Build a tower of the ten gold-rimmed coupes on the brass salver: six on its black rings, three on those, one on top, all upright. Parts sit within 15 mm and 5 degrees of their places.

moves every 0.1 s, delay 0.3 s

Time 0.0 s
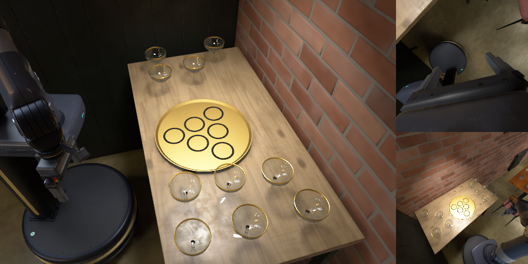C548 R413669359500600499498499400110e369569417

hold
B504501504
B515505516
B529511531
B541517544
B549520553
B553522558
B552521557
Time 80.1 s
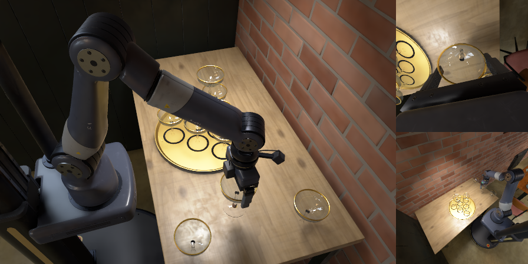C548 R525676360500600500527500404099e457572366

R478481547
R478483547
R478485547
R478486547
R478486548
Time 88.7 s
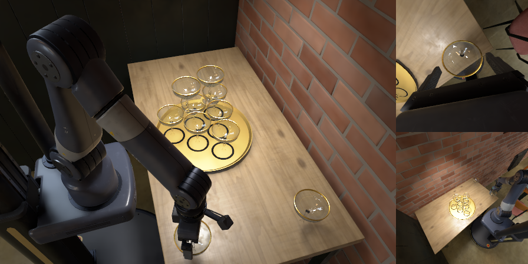C548 R496690330500600500486500401110e445569357

hold
R499501500
R499500500500500500497
hold
R500500500500500500497
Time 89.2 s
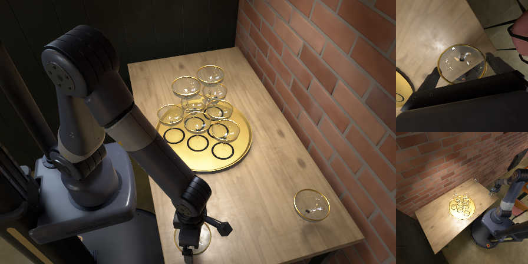C548 R496697329500600500486500401110e451571354

hold
R500500500500500500497
hold
R500499500500500500497
hold
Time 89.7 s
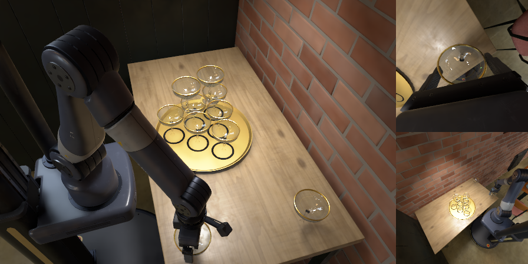C548 R496697329500600500486500401104e451572354

hold
R500500500500500500497
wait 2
R499492500
R500483502
R502472511500501500500
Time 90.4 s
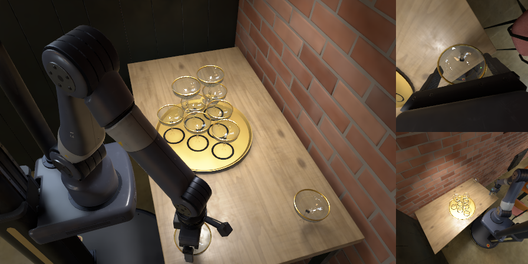C548 R496697329500600500486500401101e451572354

R505465522500502500500
R508464533500504500500
R510467541500505500500
R510471547500505500500
R511474549500506500500
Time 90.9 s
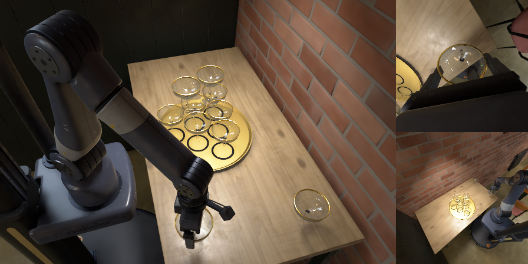C548 R497684336500600500483500401101e443568360

R512476550501507500500
R512479550501507500500
R511480551501507500500
R511482552500507500500
R512483553500508500500
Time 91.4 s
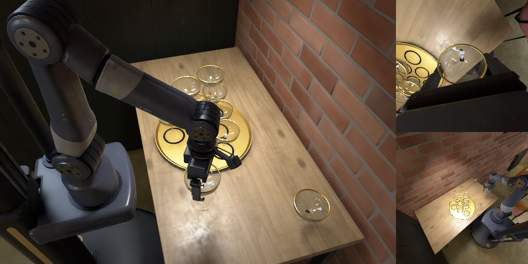C548 R503670362500600500472500404101e433565369

R512484553501508500500
R512485553501507500500
R512487553501507500500
R511490554501507500500
R511491554501506500500
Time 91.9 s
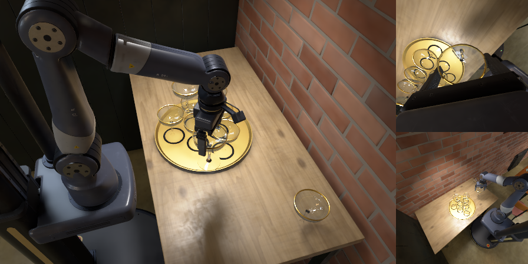C548 R508660390500600499459499409101e433565374

R511494555500506500500
R510498554500506500500
R508504548501504500500
R505509539501503499500
R502511525
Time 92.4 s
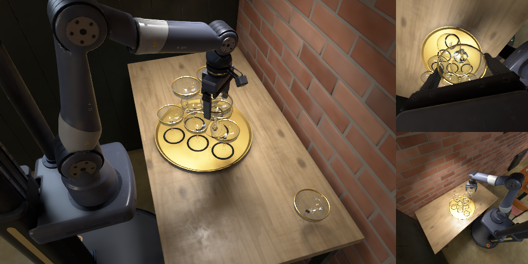C548 R513656420500600499449499414101e442568382

R500510512
R500506503
hold
hold
hold
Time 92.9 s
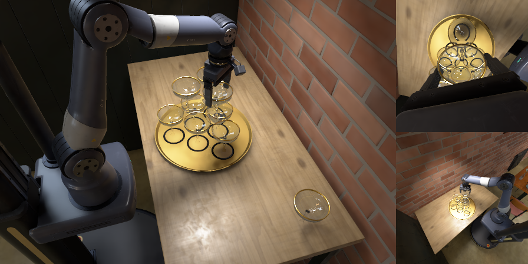C548 R515660435500600500445500416101e449572391

hold
hold
R499499498
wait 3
R498501502500500501500
R496504504
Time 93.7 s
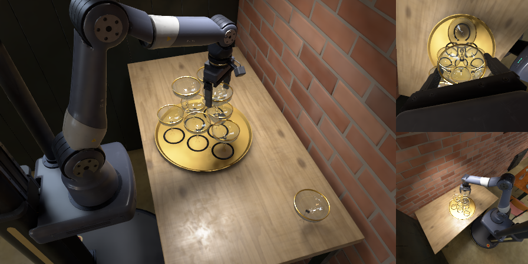C548 R515661435501600500445500416101e449572391

R496506505
R496507503
R498506501
R499504500
hold
R499501499500500500509
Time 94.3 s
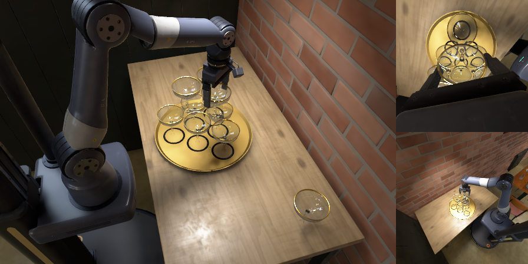C548 R513663437500600500445500416101e450572393

hold
hold
hold
hold
hold
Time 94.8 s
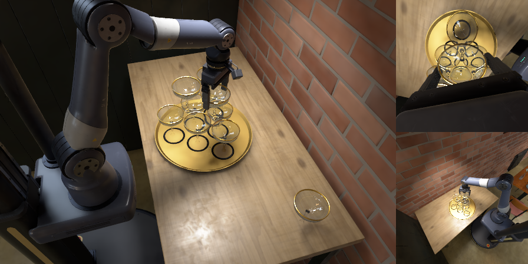C548 R513665437500600500445500416110e450572393

R500492499
R500485499
R502479496501500499500
R506476491
R515481480500499500500
R523490469500497500500
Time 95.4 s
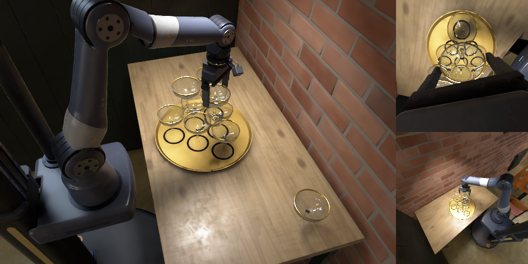C548 R513661437500600500445500416110e449572392

R529498461500495500500
R531503458500495500500
R532506457500494500500
R532508457500494500500
R532510457500494500500
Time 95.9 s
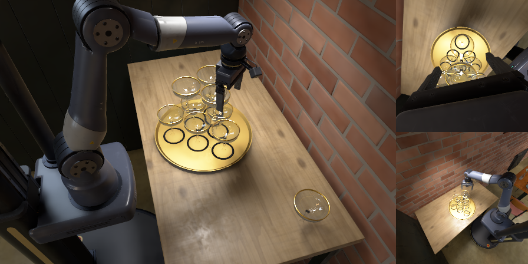C548 R525655423500600500450500413110e451572388

R531511458500493500500
R531511458499493499500
R531512459499493499500
R530514460500493500500
R530515459500493500500
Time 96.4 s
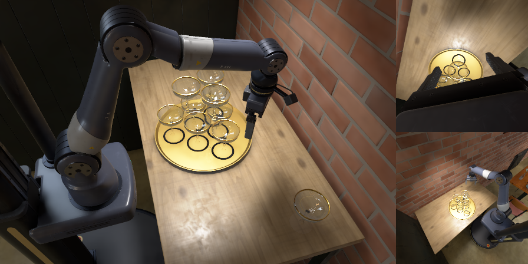C548 R543660400499600501461501408110e463576382

R530516459500493499500
R530516460500493499500
R530518460500494499500
R530519460500494499500
R529521461500495500500
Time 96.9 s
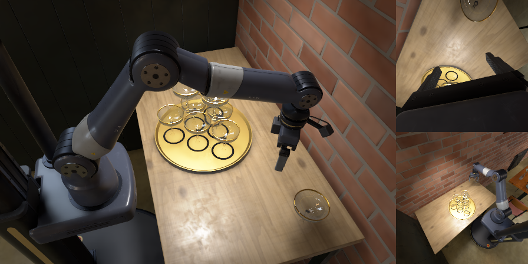C548 R560668379499600501473500404110e478586375

R527523463499495500500
R523524469499496499500
R517523476500497499500
R510518485
R505513493
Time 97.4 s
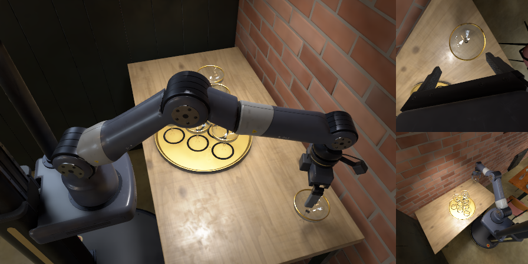C548 R577680358499600500484500401110e493603366

hold
R499501500
hold
hold
hold
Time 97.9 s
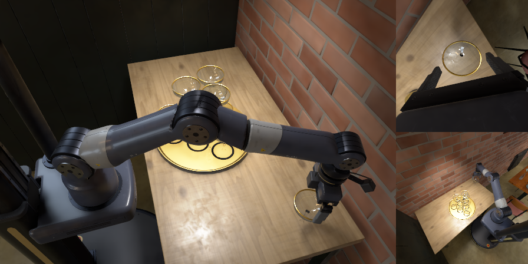C548 R581687353500600500486500401110e499613362

hold
hold
R499498501
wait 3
R498504500
R497510500
R498516500
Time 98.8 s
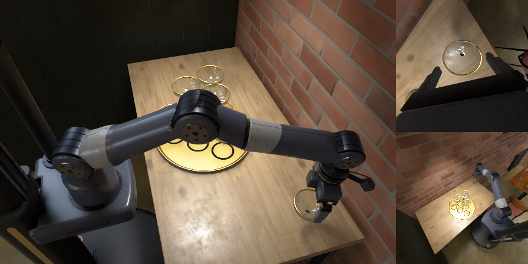C548 R581687353500600500486500401110e499612362

R499520500
R499517500
R498511500
R499504500
R499501500
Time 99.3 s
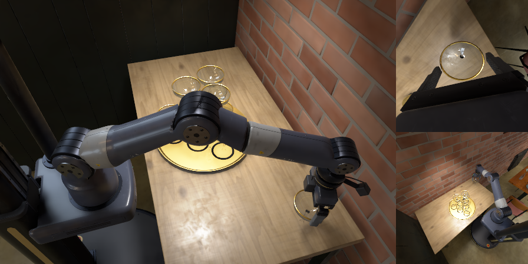C548 R581693353500600500486500401110e499614362

hold
R499499500499500499497
hold
R499499500500500500497
hold
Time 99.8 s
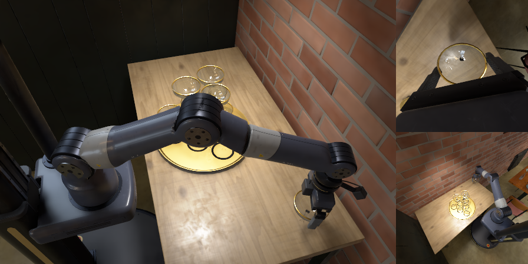C548 R580697353500600500486500401110e500615362

R499499500500500500497
hold
R499499500500500500497
hold
R499499500500500500497
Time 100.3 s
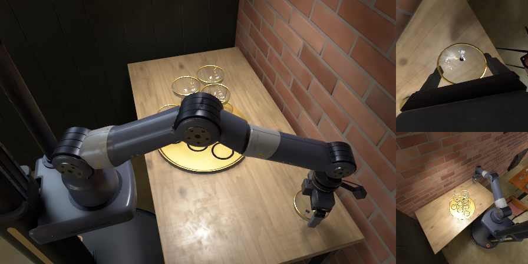C548 R580697353500600500486500401101e500614362

hold
R499499500500500500497
hold
R499499500500500500497
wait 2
R499493500
R498485501
R493473508
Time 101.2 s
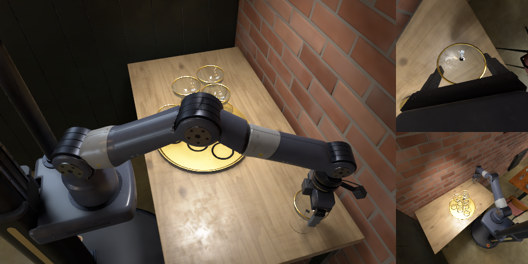C548 R580697353500600500486500401098e500614362

R487465516500499500500
R481461524500497500500
R477461528500496500500
R476462530500497500500
R476463531500497500500
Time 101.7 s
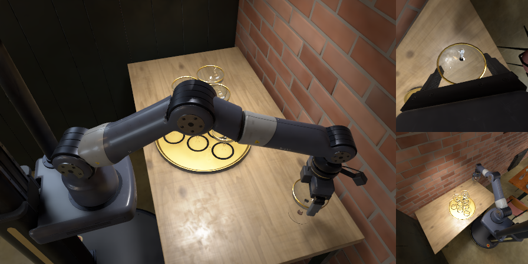C548 R577685358500600500487500401098e496607364

R475464532500496500500
R474465532501495500500
R474465533501495500500
R474465533500495501500
R473466533500495501500
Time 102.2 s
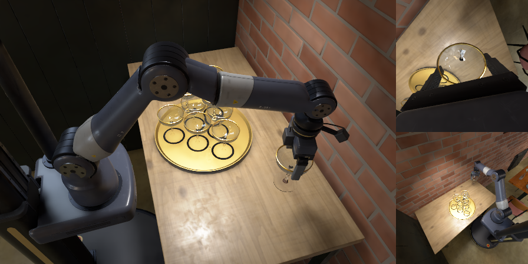C548 R564665374501600500494500400098e482590372

R473467533500495500500
R473467533500495500500
R473469533500495500500
R472470534501495500500
R472470535501495500500
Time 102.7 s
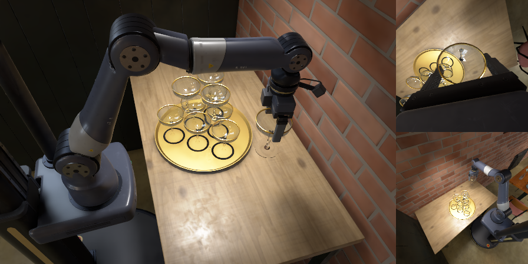C548 R549647392501600500503500400098e468579378

R472470535500495501500
R472471535500495501500
R472473536500495500500
R471474536500496500500
R470476537500496500500
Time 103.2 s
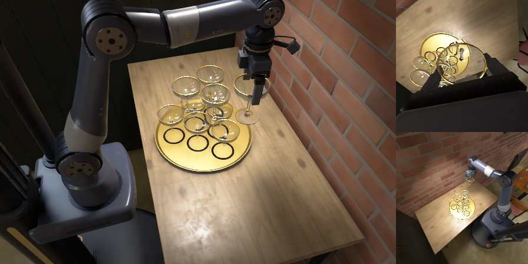C548 R534631411500600500513500401098e455573383

R470479537501496500500
R468483540501496500500
R468488539500496501500
R471498537500496500500
R475509532501497500500
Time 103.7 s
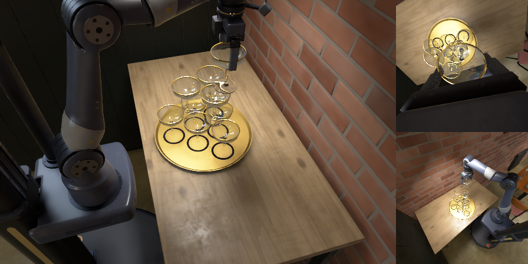C548 R518619431501600500521500402098e447570387

R481520522501498500500
R488526513500498501500
R494523506
R498515501
R499506499
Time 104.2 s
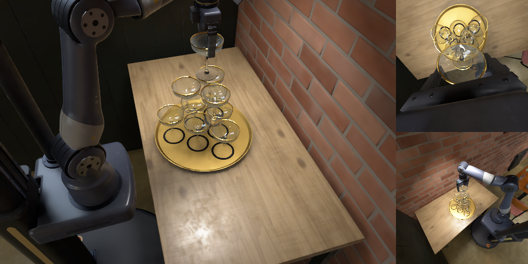C548 R504623448501600500526500403098e442569392

hold
R500499499
hold
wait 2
R500499498
R500500497
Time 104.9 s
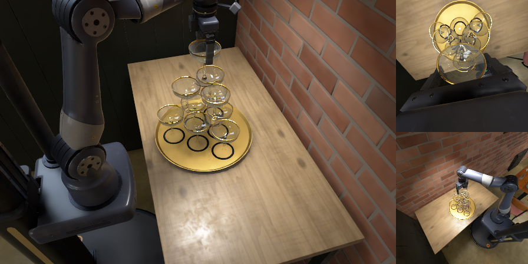C548 R504629449500600500527500404098e442570392

hold
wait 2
R499501499501500499500
R499503500
R498505500
R499506499
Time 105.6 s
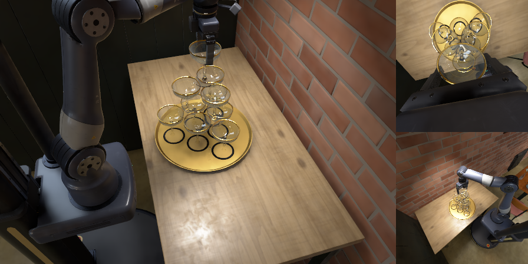C548 R504630449500600500527500404098e442569392

R499505499
R499503499
R499502499
R500501499500500500512
hold
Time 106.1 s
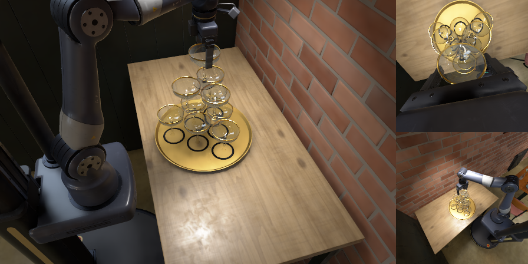C548 R503633449501600500527500404098e441569392

hold
hold
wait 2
R499493499
R499486498
R498476497500500501500
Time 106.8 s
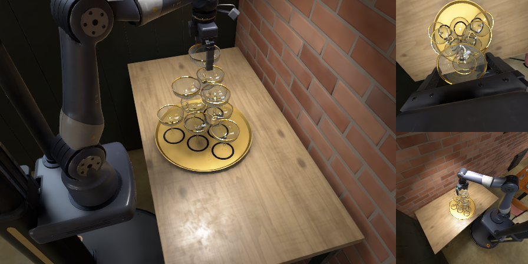C548 R503633449500600500527500404110e441569392

R496469495
R487469488
R477471479
R468477471
R464484467
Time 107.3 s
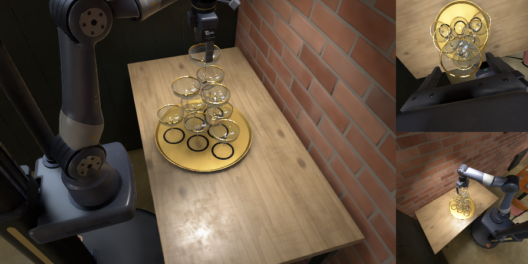C548 R502624449500600500527500404110e441569391

R463490466
R463492466
R468495471
R474497476
R482499483
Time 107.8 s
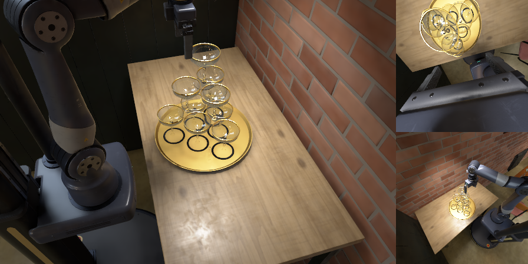C548 R486614434500600500527500404110e425564377

R489499489
R495500495
hold
hold
hold
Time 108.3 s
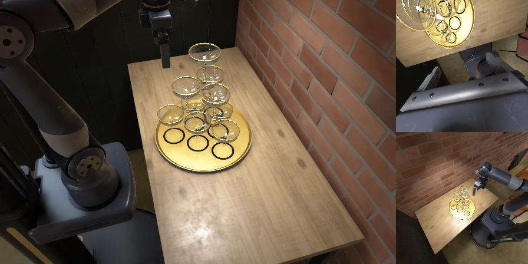C548 R474612422500600500527500404110e413564366

R500499499
hold
hold
hold
hold
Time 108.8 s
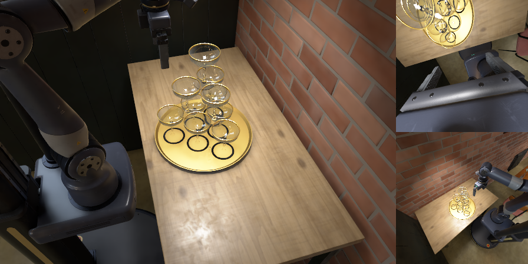C548 R474612422500600500527500404110e413564365

hold
hold
hold
hold
hold
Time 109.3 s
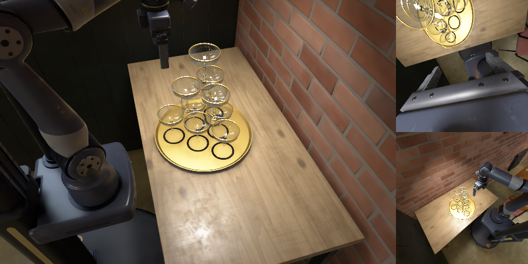C548 R474612422500600500527500404110e412564365

done
